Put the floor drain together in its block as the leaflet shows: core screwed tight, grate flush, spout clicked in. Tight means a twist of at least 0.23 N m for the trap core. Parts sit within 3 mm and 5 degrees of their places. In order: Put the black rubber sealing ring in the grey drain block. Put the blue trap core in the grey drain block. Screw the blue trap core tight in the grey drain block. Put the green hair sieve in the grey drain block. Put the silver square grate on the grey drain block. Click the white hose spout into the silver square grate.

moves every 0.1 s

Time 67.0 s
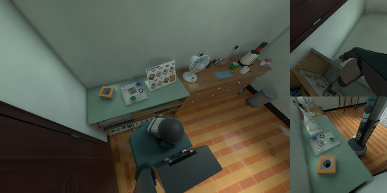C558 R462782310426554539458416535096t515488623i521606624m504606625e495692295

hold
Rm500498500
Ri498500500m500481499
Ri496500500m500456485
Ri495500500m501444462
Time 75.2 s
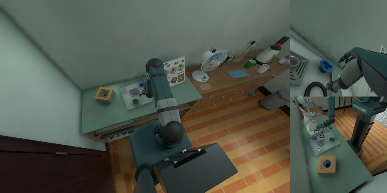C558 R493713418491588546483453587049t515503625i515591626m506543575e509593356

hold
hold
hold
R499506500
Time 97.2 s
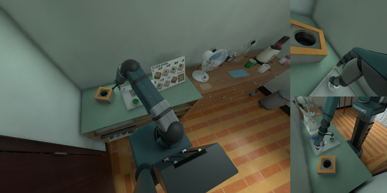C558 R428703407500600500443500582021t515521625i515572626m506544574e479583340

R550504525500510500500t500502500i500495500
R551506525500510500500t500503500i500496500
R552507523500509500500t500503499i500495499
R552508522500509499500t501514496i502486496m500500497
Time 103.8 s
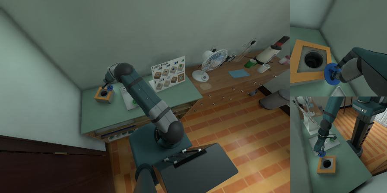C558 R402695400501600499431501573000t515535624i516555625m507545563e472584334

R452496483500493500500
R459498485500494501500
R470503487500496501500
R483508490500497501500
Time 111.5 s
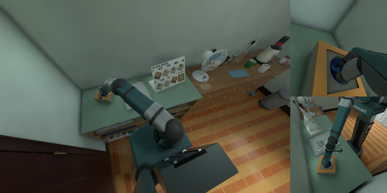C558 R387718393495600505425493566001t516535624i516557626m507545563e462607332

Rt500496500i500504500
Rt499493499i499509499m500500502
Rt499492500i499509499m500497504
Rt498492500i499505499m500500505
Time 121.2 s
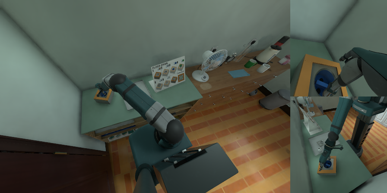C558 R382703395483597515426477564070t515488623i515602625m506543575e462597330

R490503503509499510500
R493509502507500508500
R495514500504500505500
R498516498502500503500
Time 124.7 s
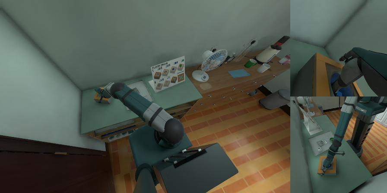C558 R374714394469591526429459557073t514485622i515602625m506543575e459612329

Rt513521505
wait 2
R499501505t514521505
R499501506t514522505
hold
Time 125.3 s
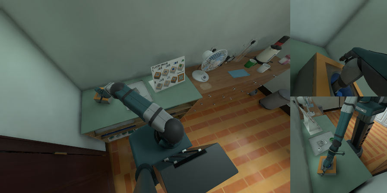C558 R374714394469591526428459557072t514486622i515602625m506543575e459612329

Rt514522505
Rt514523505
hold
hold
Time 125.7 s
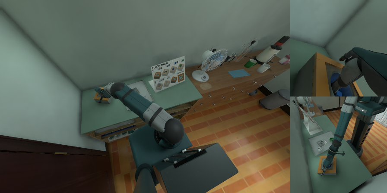C558 R374714394469591526428459557071t515487623i515602625m506543575e459612330

R499499504500501501500
R500495503498501500500t514523505
R501488503498501500500t514522504
R501479502498501500500
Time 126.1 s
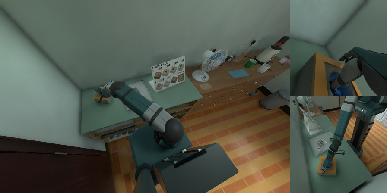C558 R376712393471593524428463558065t519492625i515602625m506543575e460610329

R504474502497501498500t511518503
R508476502495502495500t506512501
R512486502493502493500t501499500
R513492501492501491500t491485498
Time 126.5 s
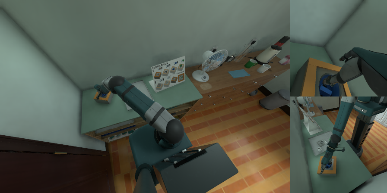C558 R379704393479596517426473562051t527506627i515602625m506543575e461600329

R513496499492501490500t488482497
R512498499492501491500t490485496
R509499500494501493500t495491497
R506499501496500495500
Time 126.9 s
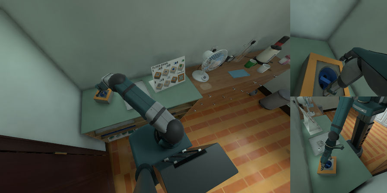C558 R383704392490599509425486565068t516490624i515602625m506543575e462596330

R503500500498500497500
hold
hold
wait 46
R509500499499501500500t499506502i500497501
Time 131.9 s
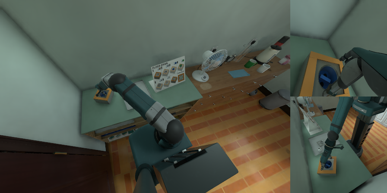C558 R384704392492599507424489565070t516488623i515602625m506543575e462596330

R518499497499502499500t499518502i500488501
R529498494499502499500t500517501
R537498492499503499500i500491499
R545500492499504499500t500507499i500492499
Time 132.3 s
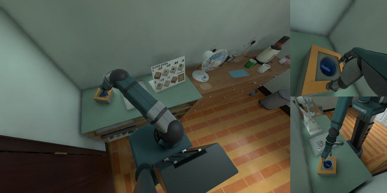C558 R395703390493600506427491567047t515505625i515590626m506543575e466588330

R550501492499505498500t500513500i500490500
R552505491498505498500t500514500i500488500
R551509489498505498500t500512500i500488500
R551510488498505498500t500509500i500488500
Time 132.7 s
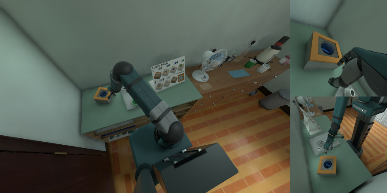C558 R414705386495600505431493572030t515516624i515579626m506543575e472579332

R553509489499506499500t500508500i500488500
R553509490498507499500t500508500i500495500
R552509491498507498500t500503500i500494500
R551511492498507498500t500503500
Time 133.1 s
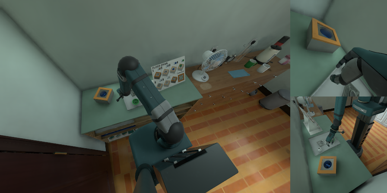C558 R438709381497600503439496579014t515526624i515568626m506543574e479575335

R550512492498507498500t500502499i500495499
R551513492498508499500t501514497i502486496m500500498
R550513492499508499500t500504499i500495499m500501500
R545514492499508499500t500510497i501490497m500500498
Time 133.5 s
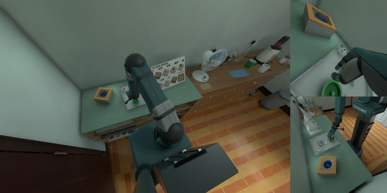C558 R459714377499600501448498586000t516534623i516557623m506543573e486575340

R537514493499507499500t499495502i498508502m500500501
R524515496499504499500i499507502
R513514499499502499500
R506509500
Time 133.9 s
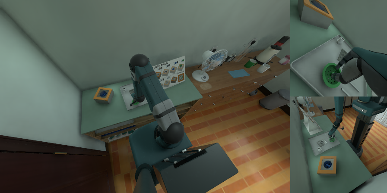C558 R470720375500600500454500589008t515530625i515563625m506543574e490580345

hold
hold
R500500500
R500501500
R501503501
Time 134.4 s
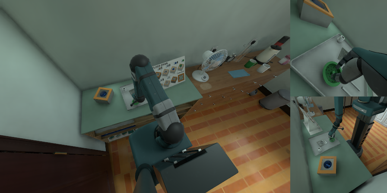C558 R470721375500600500454501589009t515530625i515563626m506543574e490581345

R501506501
R501509500
R501510500
R500509500
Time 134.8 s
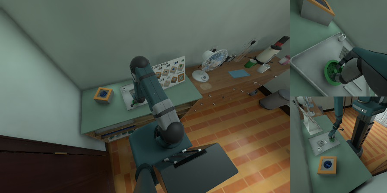C558 R471724375500600499455501589009t515530625i515563626m506543574e489584347

R500507500
hold
hold
hold
Rt500507500i500495500
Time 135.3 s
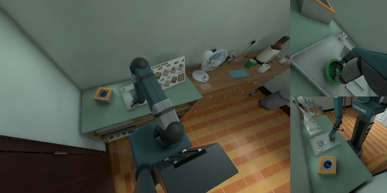C558 R471726375500600500455501589009t515530625i515563626m506543574e489586347

hold
Rt500507500i500494500
Rt500506500i501494500
Rt501504499i501496499
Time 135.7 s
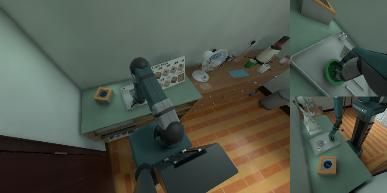C558 R471726375500600500455501589001t515535625i516559626m506543574e489586347

Rt501509497i501491497m500500498
Rt501514494i502487494m500500497
Ri502487495m500500497
R500498500t501515495i502486495m500500497
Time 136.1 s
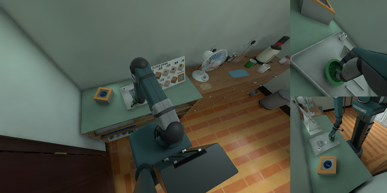C558 R471726375500600500455501589000t515537624i516558625m506543572e489586347

R500493500m500500497
R500489500m500500497
R501485500m500500497
R501485500
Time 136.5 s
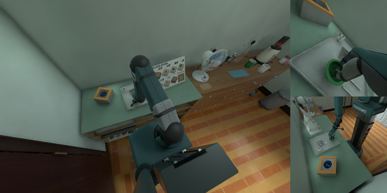C558 R471721375500600500455500589000t514537624i516558626m506544568e490582346

R501488500500500500500t502514495m500500497
R500493500
R500496500
Rm500500497
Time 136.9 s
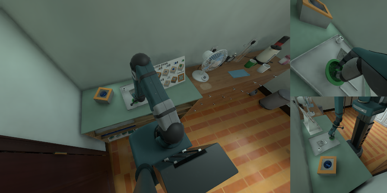C558 R471719375500600500455500589000t515537624i516558626m506544566e491578344

hold
hold
R493498501500499500500m500501499
R486495503500497500500
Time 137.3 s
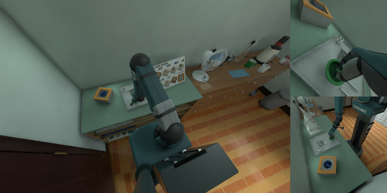C558 R469718375500600500454501589000t515537624i516558626m507544563e490578344

R478492505500496500500
R471490506500495500500
R462487507500493500500
R454485507500492500500
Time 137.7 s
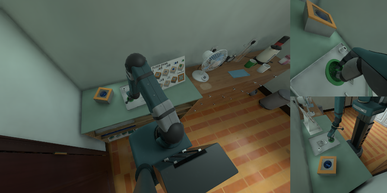C558 R456714378501600500446501584000t515537624i516558626m507545563e486575340

R449485506500492501500
R447485506500492501500
R448484507500493501500
R449485508500493500500
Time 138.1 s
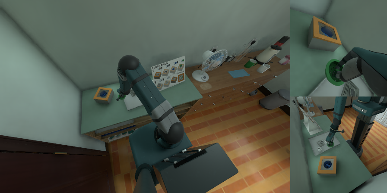C558 R434707381500600499437501578000t515537624i516558626m507545563e479574334

R449487509500493500500
R448489510500494500500
R449490510500494501500
R451490509501495501500
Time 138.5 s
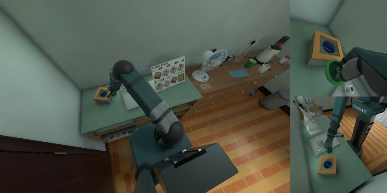C558 R413703385501600499430501572000t515537624i516558626m507545563e472578331

R451491510501495501500
R451494510500495500500
R455497509500496500500
R460499506500497501500
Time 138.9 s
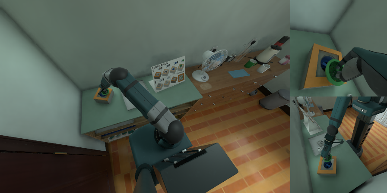C558 R394700390501600499426501567000t515537624i516558626m507545563e466587330

R470503505501497501500
R479508504
R489512503
R496511501
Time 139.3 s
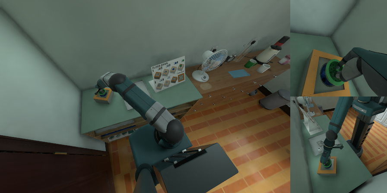C558 R386704391501600500424501565000t515537624i516558626m507545563e463596330

R500507500
Rt503514496
R500500500
hold
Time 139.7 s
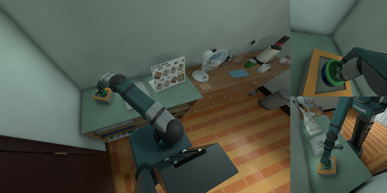C558 R386705391500600500424500565000t515537625i516558626m507545563e462598330

R500500500
R500503500
R499508501
R499511501
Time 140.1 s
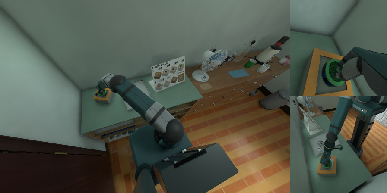C558 R385707391500600500424500565000t515537625i516558626m507545563e462599330

R500512500
R500510500
R500509499
R500507500
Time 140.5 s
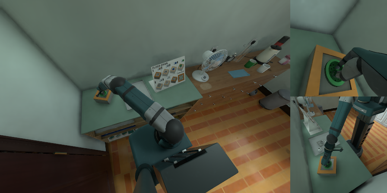C558 R385712391500600500424500565000t515537625i516558626m507545563e461603331

R500506500
hold
hold
R501502499
R501502498
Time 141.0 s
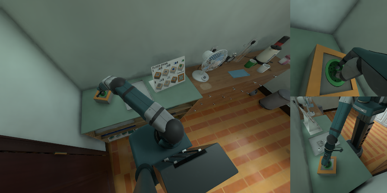C558 R385712391500600500424500565000t515537625i516558626m507545563e461604331

hold
R500500499
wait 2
Rt501511496i502489496
Rt501504499i501496499
Rt500499500i500501500
Rt500497500i499503500
Rt500495500i499505500
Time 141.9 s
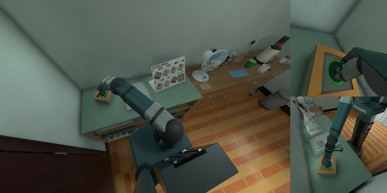C558 R385713391500600500424500565002t515535625i516559626m507545563e461604331

Rt500493499i499506499m500498503
Rt500495500i500504500m500497505
Rt500498500i500501500m500499507
hold
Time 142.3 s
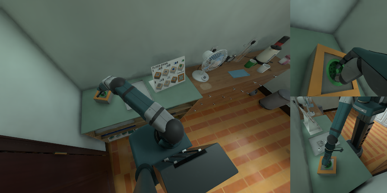C558 R385713391500600500424500565010t515529625i515565626m507542568e461604331

Rm500500504
Rm500500502
Rm500500502
Rm500500502
R500499500
R500494499m500501502
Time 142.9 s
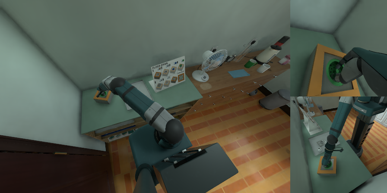C558 R385713391500600500424500565009t515530625i515564626m507542573e461604331

R499487499500500500500
R499481499
R498477500
R499480500
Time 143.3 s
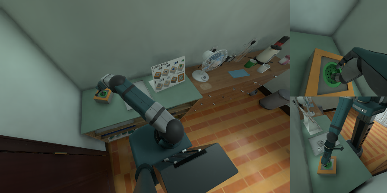C558 R385706391500600500424500565009t515530625i515564626m507544574e462598330

R500485500
R500492500
hold
hold
hold
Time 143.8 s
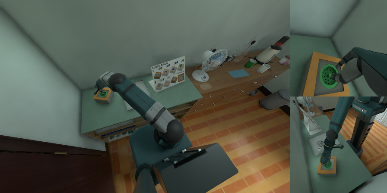C558 R385702390500600500424500565009t515530625i515564626m507544574e462595329

Rt500496501i500506501
Rt500483502i499520502
Rt500469501i500533500
Rt500464498i500534497
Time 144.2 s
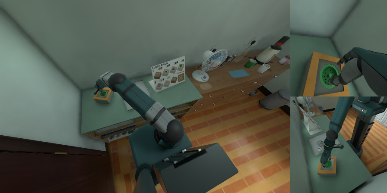C558 R385702391500600500424500565043t515509627i515589627m507544574e462595329

Rt500473496i501523496
hold
hold
hold
hold
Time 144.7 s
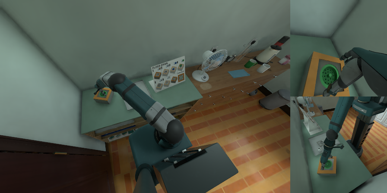C558 R385702391500600500424500565071t515488623i515605624m507544574e462595329

hold
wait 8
R510499502500502500500t500511501i500488501
R521498504499504500500t500516500i499483499
R533497507499506501500t500515498i500485496
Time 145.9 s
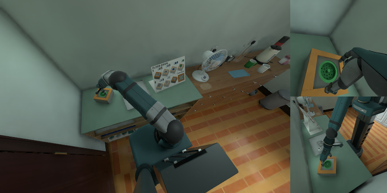C558 R390701392500600499426500568052t515500624i515591624m507544574e464592330

R542500510498509502500t500511492i500486485
R549503512498511502500t501512485i501490485
R554507514498512502500t501512493i500496500
R556510514498512502500t500515496i501490498m500500498
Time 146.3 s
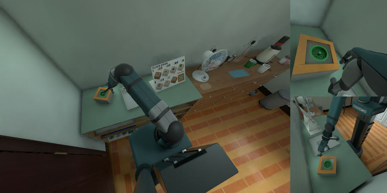C558 R408702396496600497437500577033t516514613i516580612m507544574e471584334

R556513514498512502500t500502496i500499498m499500500
R555516514498513502500t500507495i501491493m500500499
R554519514498513502500t501513493i502487494m500500497
R554519513498513502500t500496497i500504497m500500501
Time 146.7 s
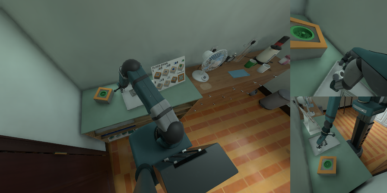C558 R431709401492600496452500588019t516523609i517570609m506544573e480583340

R554519512499513502500i499508499
R555518512499513502500
R554519513499513502500
R548521513499512502500
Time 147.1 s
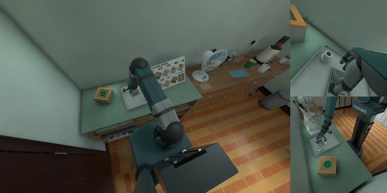C558 R453717406488599496470500595030t516516607i516578608m506544574e489586347

R540523511500510502500
R527520507500506501500
R514517503500503500500
R505510501
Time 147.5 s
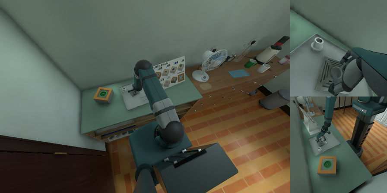C558 R464726409486599497480501598030t516516607i516578608m506544574e494593352

hold
hold
hold
R502506500500501501500
R502512499
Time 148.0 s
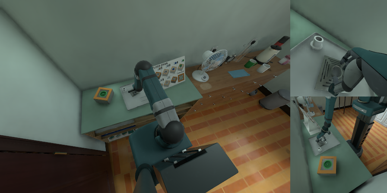C558 R465728409485599497481500598030t516516607i516578608m506544574e494594352

R502513499
R501511500
R500506501
hold
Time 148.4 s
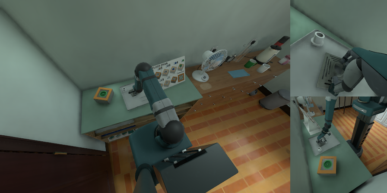C558 R465731409485599497481500598030t516516607i516578608m506544574e494598353

hold
hold
Rt501505500i501496500
hold
Ri501495500
